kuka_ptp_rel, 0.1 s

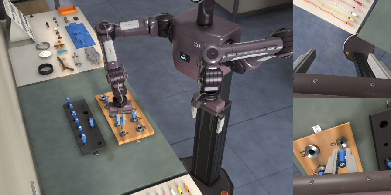R joints 87 43 -106 105 -73 -7 96, 440 -176 91, 0 0 -100, 82 -57 0, 14. L joints 162 47 -147 108 -84 41 129, 428 323 400, 0 0 -100, 0 -100 0, 110. Torso joints 878. Base. Camera 1320 921 1350, -55 -56 -62, -71 70 -1

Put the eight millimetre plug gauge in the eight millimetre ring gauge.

R: PTP_REL {A1 -0.71, A2 -0.32, A3 -0.24, A4 -0.51, A5 0.64, A6 -0.53, A7 -0.24}
R: GRIP(0.3)
